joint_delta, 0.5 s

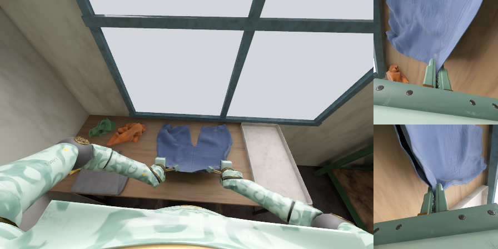R joints 16 26 -66 79 5 -55 -2, 387 -160 900, 56 2 -83, 82 3 56, 3. L joints 49 23 -123 80 18 -63 48, 376 160 900, 57 1 -82, -82 -3 -57, 3. Torso joints 619. Base. Head 5 52. Camera 88 7 1651, 61 5 -79, 9 -100 0

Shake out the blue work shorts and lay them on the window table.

R443491466456461532543497 L402482507440462533504497 B500500500
